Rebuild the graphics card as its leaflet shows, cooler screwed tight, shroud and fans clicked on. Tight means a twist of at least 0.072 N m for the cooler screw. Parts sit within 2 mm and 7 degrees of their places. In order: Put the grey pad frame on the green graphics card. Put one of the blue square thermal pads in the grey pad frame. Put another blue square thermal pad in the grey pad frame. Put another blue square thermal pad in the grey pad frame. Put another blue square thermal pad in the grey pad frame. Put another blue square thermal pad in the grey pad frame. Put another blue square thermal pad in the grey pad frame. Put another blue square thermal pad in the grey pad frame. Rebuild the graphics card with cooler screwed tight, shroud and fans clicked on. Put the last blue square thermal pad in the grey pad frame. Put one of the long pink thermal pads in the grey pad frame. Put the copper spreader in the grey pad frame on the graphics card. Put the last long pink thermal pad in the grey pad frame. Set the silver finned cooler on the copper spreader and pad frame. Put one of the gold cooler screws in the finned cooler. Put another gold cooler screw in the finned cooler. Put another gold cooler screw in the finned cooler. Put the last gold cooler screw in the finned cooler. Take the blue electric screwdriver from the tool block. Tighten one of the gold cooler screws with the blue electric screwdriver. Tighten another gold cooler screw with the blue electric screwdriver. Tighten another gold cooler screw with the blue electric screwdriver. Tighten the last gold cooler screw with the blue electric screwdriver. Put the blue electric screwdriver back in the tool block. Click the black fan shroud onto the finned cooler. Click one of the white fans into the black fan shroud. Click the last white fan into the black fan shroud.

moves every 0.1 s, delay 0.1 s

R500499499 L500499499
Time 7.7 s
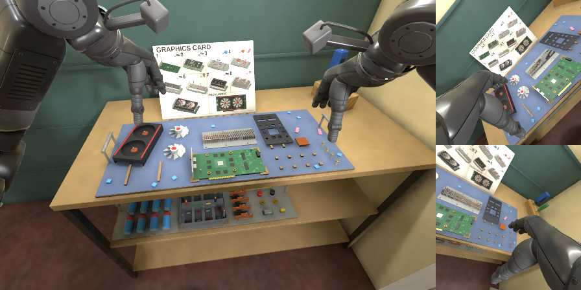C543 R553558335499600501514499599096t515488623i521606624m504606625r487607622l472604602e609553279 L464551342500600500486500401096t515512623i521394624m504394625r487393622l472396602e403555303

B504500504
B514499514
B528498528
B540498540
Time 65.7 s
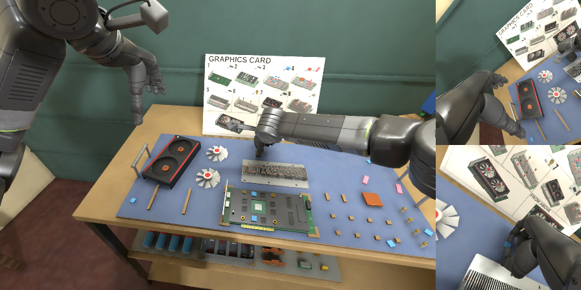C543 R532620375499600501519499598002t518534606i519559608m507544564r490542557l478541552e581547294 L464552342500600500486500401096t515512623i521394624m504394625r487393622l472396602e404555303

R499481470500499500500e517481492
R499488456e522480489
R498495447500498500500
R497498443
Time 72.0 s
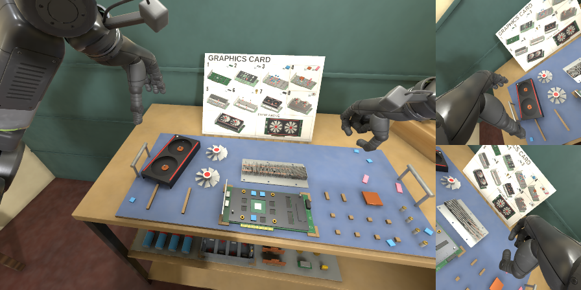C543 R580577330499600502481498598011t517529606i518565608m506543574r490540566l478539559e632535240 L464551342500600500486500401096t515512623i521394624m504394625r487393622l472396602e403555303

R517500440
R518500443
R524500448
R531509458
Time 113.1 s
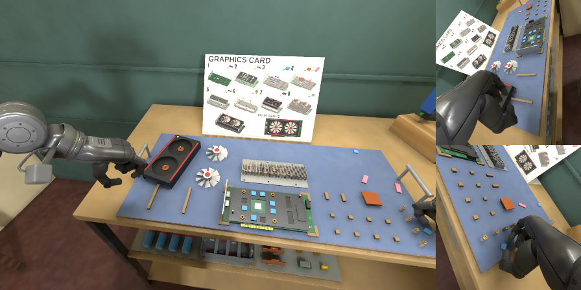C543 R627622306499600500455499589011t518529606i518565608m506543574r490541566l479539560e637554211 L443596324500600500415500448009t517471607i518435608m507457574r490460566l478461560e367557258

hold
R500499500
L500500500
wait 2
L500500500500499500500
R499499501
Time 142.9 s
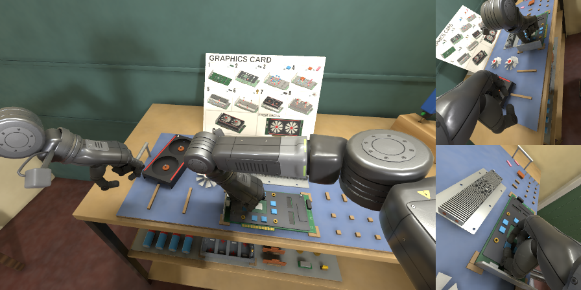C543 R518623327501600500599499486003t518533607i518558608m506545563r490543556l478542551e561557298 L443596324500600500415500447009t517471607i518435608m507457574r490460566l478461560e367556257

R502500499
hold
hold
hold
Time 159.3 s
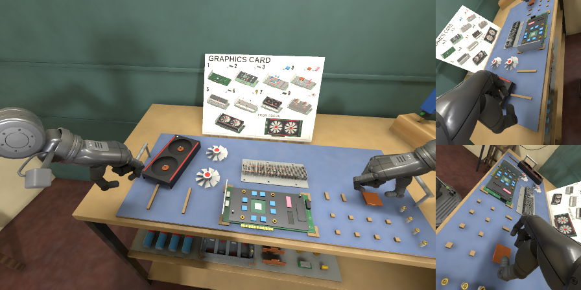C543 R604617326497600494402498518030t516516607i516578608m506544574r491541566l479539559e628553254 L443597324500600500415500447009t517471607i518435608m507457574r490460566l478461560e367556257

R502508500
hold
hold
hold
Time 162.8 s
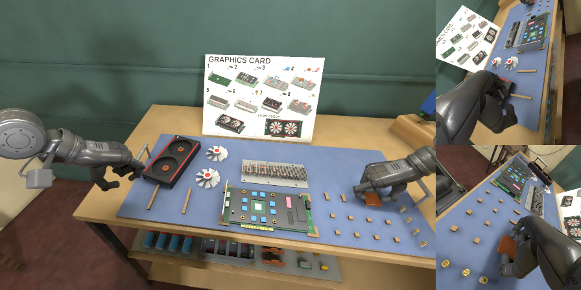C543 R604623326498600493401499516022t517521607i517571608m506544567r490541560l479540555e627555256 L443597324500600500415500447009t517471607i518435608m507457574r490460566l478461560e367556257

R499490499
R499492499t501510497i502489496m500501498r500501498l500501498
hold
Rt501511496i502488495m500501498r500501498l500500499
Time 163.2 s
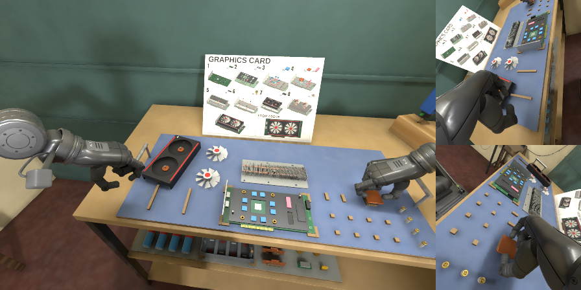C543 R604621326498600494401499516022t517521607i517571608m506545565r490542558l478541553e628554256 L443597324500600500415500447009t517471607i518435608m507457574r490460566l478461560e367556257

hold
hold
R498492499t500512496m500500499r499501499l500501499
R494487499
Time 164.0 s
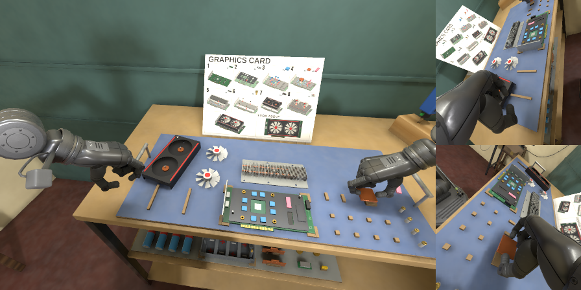C543 R589617325498600493401499516022t517521607i517571608m506545563r489543556l478542551e628552255 L443597324500600500415500447009t517471607i518435608m507457574r490460566l478461560e367556257

R437499495
R437499495
R436499494e490496517
R436499495e486494522
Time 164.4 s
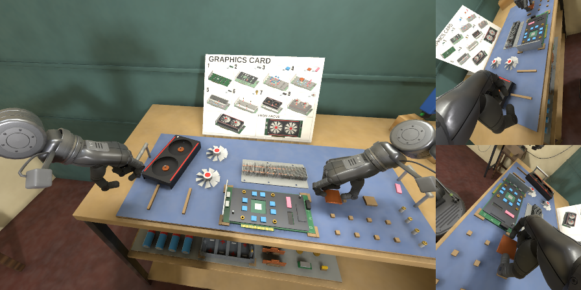C543 R568617324498600493401500516022t517521607i517571608m506545563r489543556l478542551e625550260 L443597324500600500415500447009t517471607i518435608m507457574r490460566l478461560e367556257

R436499495e483493525
R437498496e480494527
R437499495500499501500e476494529
R438498496e473494530
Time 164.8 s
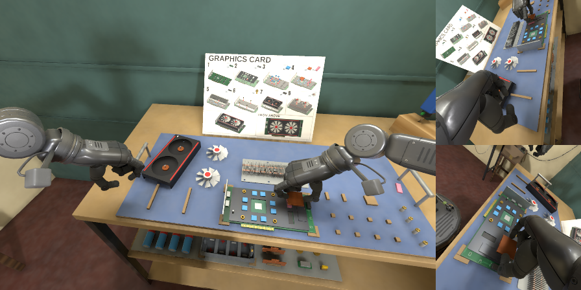C543 R539617322498600493401499515022t517521607i517571608m506545563r489543556l478542551e617548271 L443596324500600500415500447009t517471607i518435608m507457574r490460566l478461560e367556257

R447501495e474495526
R459505496
R476508497
R491511498
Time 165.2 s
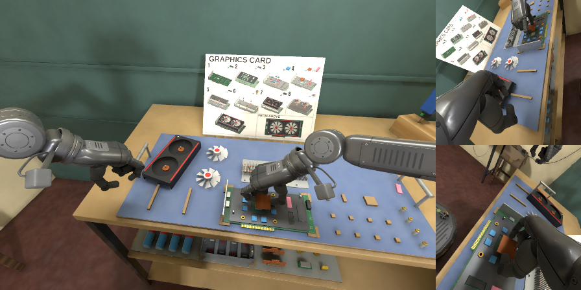C543 R525619321498600493401499515022t517521607i517571608m506545563r489543556l478542551e609547279 L443597324500600500415500447009t517471607i518435608m507457574r490460566l478461560e367556257

R499508499
hold
hold
hold
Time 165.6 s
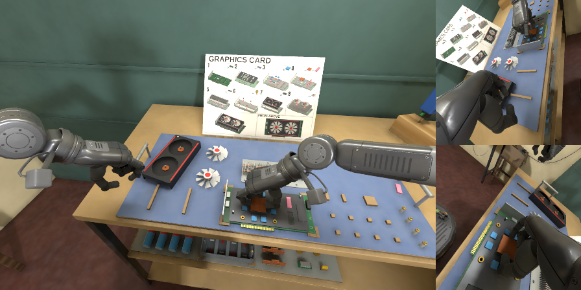C543 R524621321498600493401499515022t517521607i517571608m506545563r489543556l478542551e608548280 L443597324500600500415500447009t517471607i518435608m507457574r490460566l478461560e367556257

R502500499
R503502499500501500500
R504503499t499512495m500500499r500500499
R502503499
R501502499
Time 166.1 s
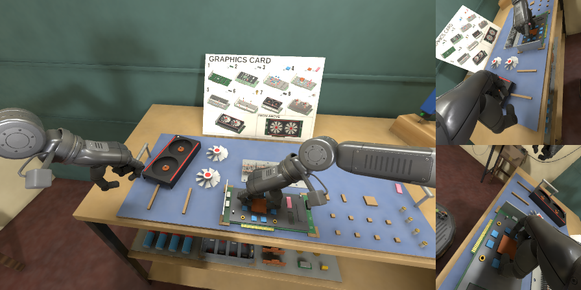C543 R525623321498600493401499516021t516521607i517571608m506545563r490543556l478542551e609549279 L443597324500600500415500447009t517471607i518435608m507457574r490460566l478461560e367556257

R501501500
hold
R501500499
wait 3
R500499497500501500500
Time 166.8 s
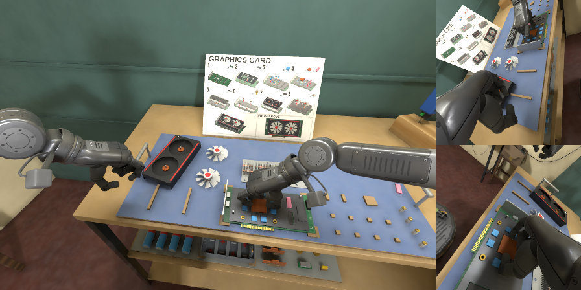C543 R525623321498600493401499516022t516521607i517571608m506545563r490543556l478542551e609549280 L443597324500600500415500447009t517471607i518435608m507457574r490460566l478461560e367556257

hold
hold
R501499499t502511497
hold
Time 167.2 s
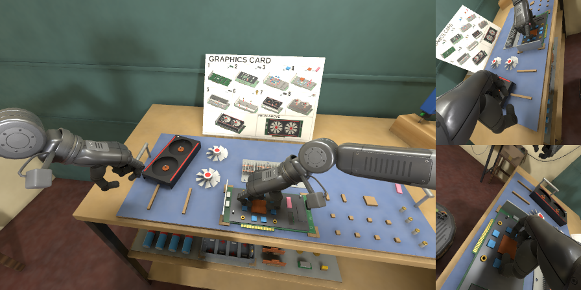C543 R525623321498600493401499517021t516522607i517571608m506545563r490543556l478542551e609549279 L443597324500600500415500447009t517471607i518435608m507457574r490460566l478461560e367556257

hold
hold
Rt501509497i501491497
Rt500503499i500497499
Rt500499500i500501500
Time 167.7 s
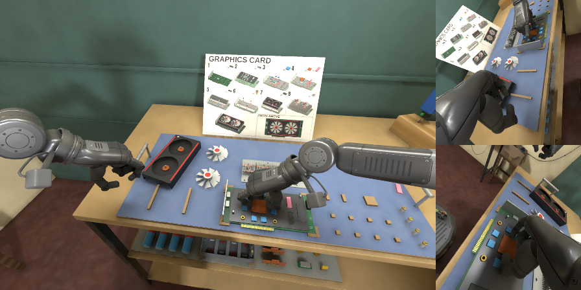C543 R525623321498600493401499517021t516522607i517571608m506545563r490543556l478542551e609549279 L443597324500600500415500447009t517471607i518435608m507457574r490460566l478461560e367556257

R499500499t500498500
hold
R501499499t500499500i500501500
R503498499
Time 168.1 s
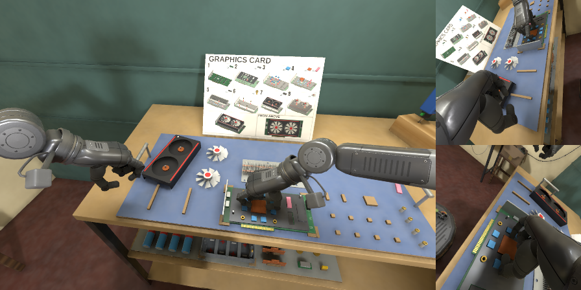C543 R525623321498600493401499517023t516520607i517571608m506545563r490543556l478542551e608549280 L443597324500600500415500447009t517471607i518435608m507457574r490460566l478461560e367556257

hold
R501498500t500498500i500503500
R500496500t499496500i499505500m500499504r500498504l501498502
R499492499t500497500m500498507r500499503l500499503
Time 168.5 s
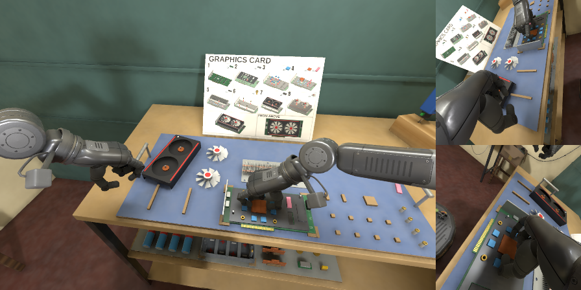C543 R525623321498600493401499517026t516518607i517575608m506545563r490543556l478542552e609549279 L443597324500600500415500447009t517471607i518435608m507457574r490460566l478461560e367556257

R500487499t500498500m500499508r500498507l500498505
R500483499m500500506r500500504l500499503
R501487499m500500505r500500504
R500494499r500500502l501500502
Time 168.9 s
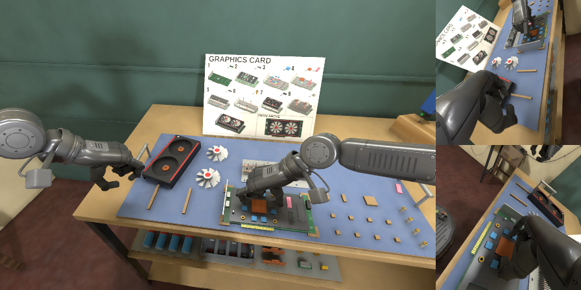C543 R525617321498600493401499517029t516516607i516577608m506543572r490541562l478540556e609547279 L443597324500600500415500447009t517471607i518435608m507457574r490460566l478461560e367556257

Rr500500502e497496502
Rr500500502
Rl500500502
Rr500499501
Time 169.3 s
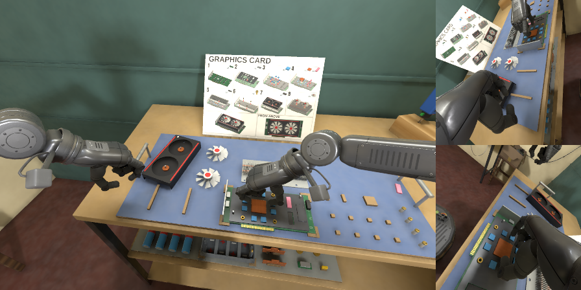C543 R525618321498600493401499517029t516516607i516577608m506543574r490541565l479540558e609546279 L443597324500600500415500447009t517471607i518435608m507457574r490460566l478461560e367556257

hold
Rr500499501l500499501
R502499499
hold
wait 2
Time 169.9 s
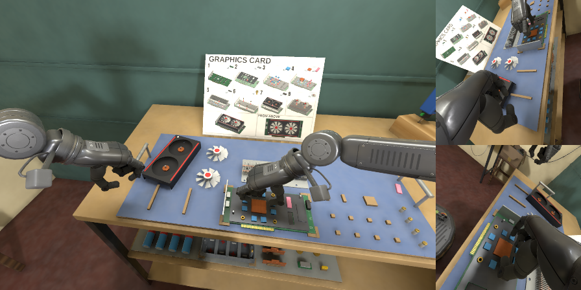C543 R525618321498600493401499517029t516516607i516577608m506543574r490540566l478539560e609546279 L443597324500600500415500447009t517471607i518435608m507457574r490460566l478461560e367556257

R501496499
R501491499
R503481500501502500500
R506473501501506500500
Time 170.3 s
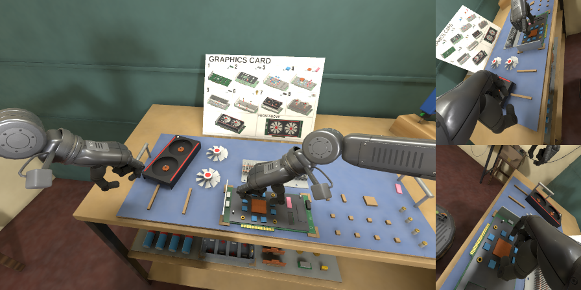C543 R526613321498600494402499518029t516516607i516577608m506543574r490540566l478539560e610544278 L443597324500600500415500447009t517471607i518435608m507457574r490460566l478461560e367556257

R513464506502514500500
R522461511502521499500e514469479
R534464518502526499500e515468476
R542471522502528499500
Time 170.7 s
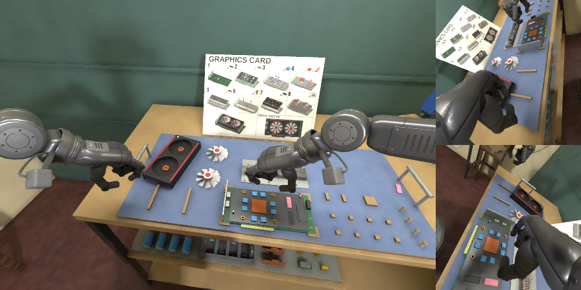C543 R533600326497600497409499542029t516516607i516577608m506543574r490540566l478539560e615533271 L443597324500600500415500447009t517471607i518435608m507457574r490460566l478461560e367556257

R544481525502528499500
R542489524502525499500
R534498518501520498500
R524502513501514498500
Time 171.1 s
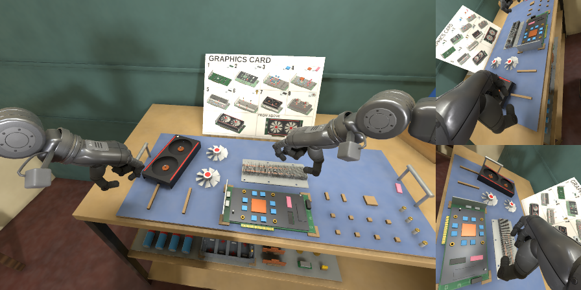C543 R550596336498600499430499572029t516516607i516577608m506543574r490540566l478539560e618528264 L443597324500600500415500447009t517471607i518435608m507457574r490460566l478461560e367556257

R512502507501508499500
hold
hold
hold
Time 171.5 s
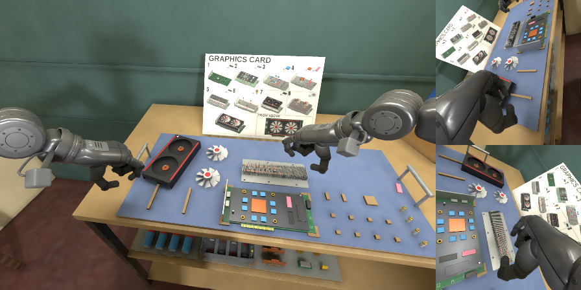C543 R552596337499600500434499575029t516516607i516577608m506543574r490540566l478539560e619528263 L443597324500600500415500447009t517471607i518435608m507457574r490460566l478461560e367556257

hold
B500499500
B500492500
B500480500
B501466501
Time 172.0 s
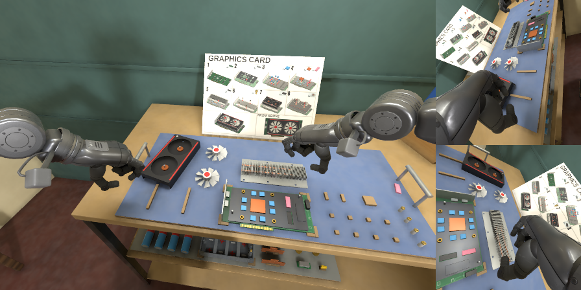C543 R553596337499600500434500575029t516516607i516577608m506543574r490540566l478539560e619528263 L444597324501600500415501447009t517471607i518435608m507457574r490460566l478461560e367556257

R506500498 B501453501
B501444501
B501439501
B501439502
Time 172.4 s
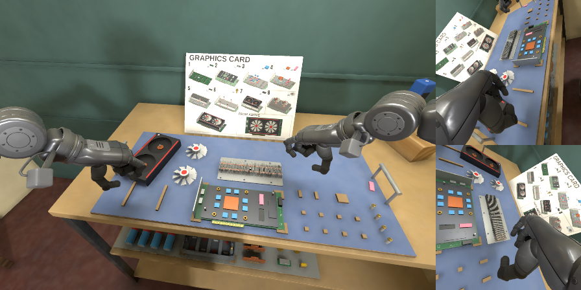C543 R552596337499600500434499575029t516516607i516577608m506543574r490540566l478539560e616528263 L443596324500600500415500447009t517471607i518435608m507457574r490460566l478461560e363556258

B501443501
B501451501
B501461501
B501475501
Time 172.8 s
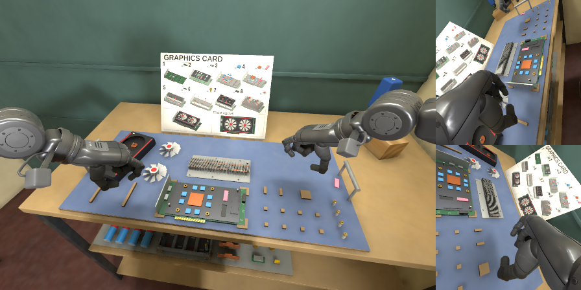C543 R551597337498600500433499575029t516516607i516577608m506543574r490540566l478539560e617528263 L442596324500600500415500447009t517471607i518435608m507457574r490460566l478461560e366556257

B500489500
hold
hold
hold
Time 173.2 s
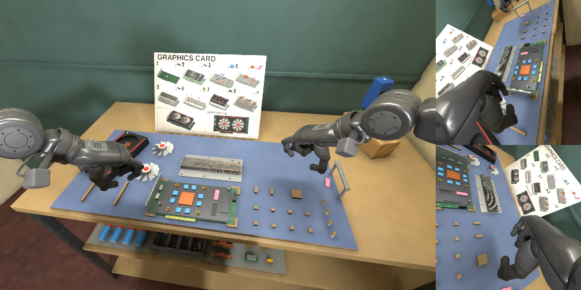C543 R552596337499600500433499575029t516516607i516577608m506543574r490540566l478539560e619528263 L442597324500600500415500447009t517471607i518435608m507457574r490460566l478461560e367556256

hold
hold
hold
hold
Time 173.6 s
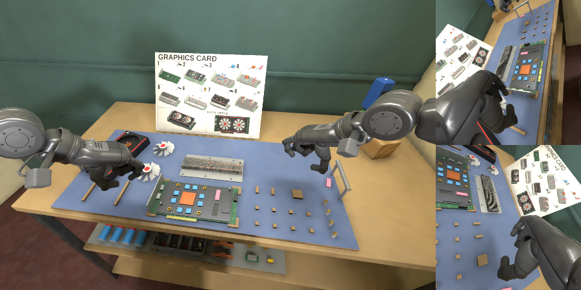C543 R552596337499600500434499575029t516516607i516577608m506543574r490540566l478539560e619528263 L443597324500600500415500447009t517471607i518435608m507457574r490460566l478461560e367556257

hold
R502496499 L505492500500499500500t499505500i499494500
R505493499 L513487501499498499500t499509500i499490500
R515492501 L526488502498496499500t499509500
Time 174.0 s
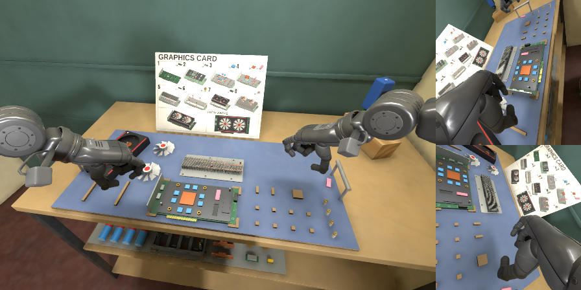C543 R553595337499600500433499575029t516516607i516577608m506543574r490540566l478539560e619528263 L446594324501600499416500445019t517477607i517428608m507457574r490460566l478461560e368556259

R525494503 L539493504497494498500
R539497506 L551497506497492498500
R549499507e514513484 L558498508497491498500t500501500
R556499508e513512484 L561499508497491497500
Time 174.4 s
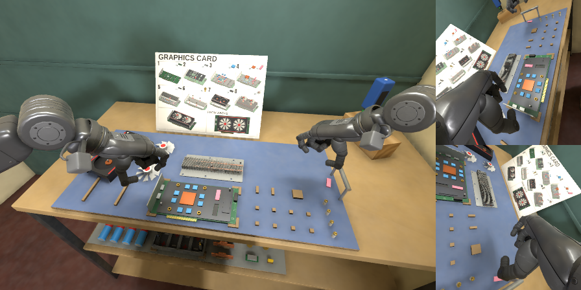C543 R569594340499600500434499575029t516516607i516577608m506543574r490540566l478539560e624532257 L466593327504600495423500437024t516481607i517426608m507457574r490460566l478461560e376562275

R559499509 L561498507497491497500
R562499509 L560499506496491496500
R562499508 L561499507497491496500e545507543
R558499508 L560499507497491496500
